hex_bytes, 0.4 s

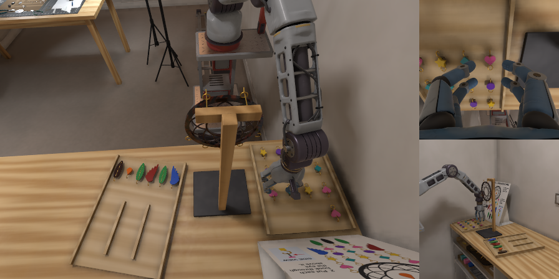R 212 667 261, 0 100 0, -100 0 -6, 46, tips 19 -31 147, 18 31 147, -18 31 147, -18 -31 147. Base. Camera 1551, -2 83 56, 100 2 0

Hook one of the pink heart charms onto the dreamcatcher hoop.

7CC822951800800800BDA8008317F38007AB7F28007AB7F08008557F2800800800
